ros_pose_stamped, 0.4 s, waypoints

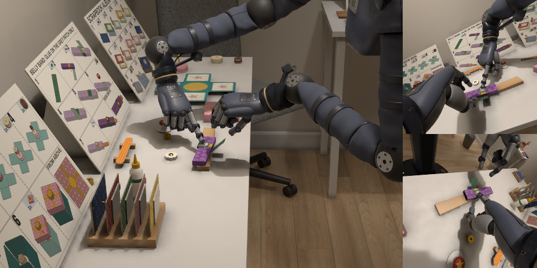R 533 -129 22, 7 -12 -99, -51 85 -14, 1, tips 33 78 95, 28 148 92, 5 40 64, -10 37 59, -22 38 54. L 414 -16 87, 41 -26 -87, -91 -5 -42, 18, tips 15 -23 124, 16 -68 125, 6 -43 74, -10 -40 66, -21 -39 59. Camera 341 1471 740, 8 -91 -41, -100 -7 -3
right_pose: {position: {x: 0.5327, y: -0.1287, z: 0.0217}, orientation: {x: -0.266, y: 0.962, z: -0.066, w: 0.019}}
right_gripper: {position: 0.0009}
right_thumb: {thumb_x: 0.0328, thumb_y: 0.0780, thumb_z: 0.0949}
right_index: {index_x: 0.0276, index_y: 0.1477, index_z: 0.0916}
right_middle: {middle_x: 0.0054, middle_y: 0.0401, middle_z: 0.0637}
right_ring: {ring_x: -0.0101, ring_y: 0.0373, ring_z: 0.0586}
right_little: {little_x: -0.0222, little_y: 0.0378, little_z: 0.0544}
left_pose: {position: {x: 0.4138, y: -0.0163, z: 0.0873}, orientation: {x: -0.681, y: 0.687, z: -0.245, w: 0.058}}
left_gripper: {position: 0.0177}
left_thumb: {thumb_x: 0.0153, thumb_y: -0.0230, thumb_z: 0.1236}
left_index: {index_x: 0.0156, index_y: -0.0680, index_z: 0.1252}
left_middle: {middle_x: 0.0063, middle_y: -0.0434, middle_z: 0.0741}
left_ring: {ring_x: -0.0096, ring_y: -0.0404, ring_z: 0.0658}
left_little: {little_x: -0.0209, little_y: -0.0394, little_z: 0.0592}

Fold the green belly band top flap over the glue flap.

right_pose: {position: {x: 0.5328, y: -0.1287, z: 0.0216}, orientation: {x: -0.266, y: 0.962, z: -0.066, w: 0.019}}
right_index: {index_x: 0.0276, index_y: 0.1476, index_z: 0.0918}
right_middle: {middle_x: 0.0054, middle_y: 0.0407, middle_z: 0.0635}
right_ring: {ring_x: -0.0101, ring_y: 0.0373, ring_z: 0.0585}
right_little: {little_x: -0.0220, little_y: 0.0379, little_z: 0.0544}
left_pose: {position: {x: 0.4139, y: -0.0311, z: 0.0547}, orientation: {x: -0.690, y: 0.688, z: -0.220, w: 0.046}}
left_gripper: {position: 0.0041}
left_thumb: {thumb_x: 0.0163, thumb_y: -0.0335, thumb_z: 0.1227}
left_index: {index_x: 0.0167, index_y: -0.0566, index_z: 0.1229}
left_middle: {middle_x: 0.0063, middle_y: -0.0434, middle_z: 0.0718}
left_ring: {ring_x: -0.0099, ring_y: -0.0404, ring_z: 0.0638}
left_little: {little_x: -0.0209, little_y: -0.0394, little_z: 0.0564}
